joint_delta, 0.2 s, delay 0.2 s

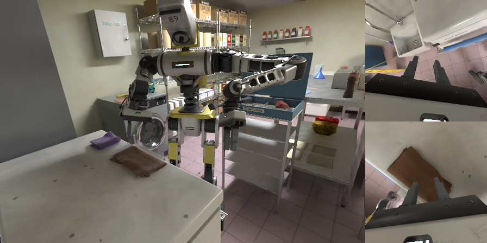R joints 37 14 -38 109 20 -115 11, 465 -110 958, 35 -7 -93, 49 -84 24, 40. L joints 76 67 -92 122 51 -65 3, 459 262 954, 49 -1 -87, -76 -49 -43, 40. Torso joints 467. Base. Camera 1042 289 1266, -89 -30 -34, -29 95 -6

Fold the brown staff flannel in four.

R554492455419568500682502 L499500499499499501501500 T501 B500500500
